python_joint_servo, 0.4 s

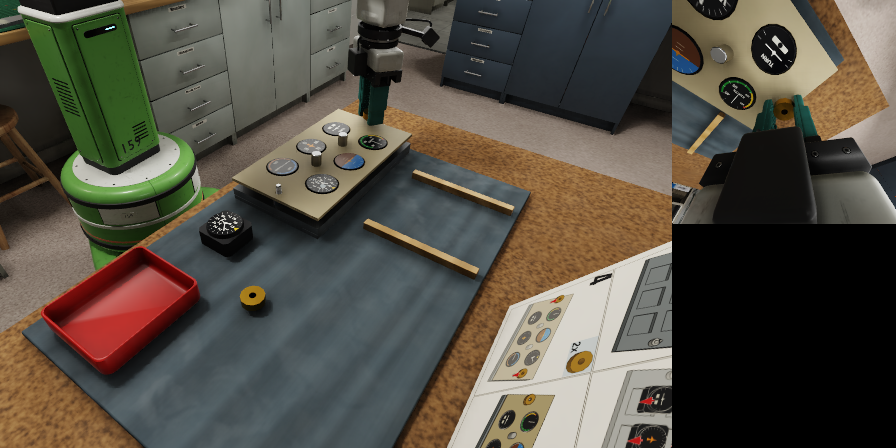R joints 58 77 -111 125 67 -81 -161, 749 -17 69, 0 -1 -100, -79 62 -1, 28. Torso joints 475. Camera 1037 -670 421, -35 66 -66, 87 50 4
arm.servo_j([1.015, 1.350, -1.940, 2.175, 1.172, -1.414, -2.811])
arm.gripper.move(0.028)
torso.move(0.475)

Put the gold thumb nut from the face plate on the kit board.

arm.servo_j([1.014, 1.353, -1.935, 2.180, 1.177, -1.418, -2.808])
arm.gripper.move(0.021)
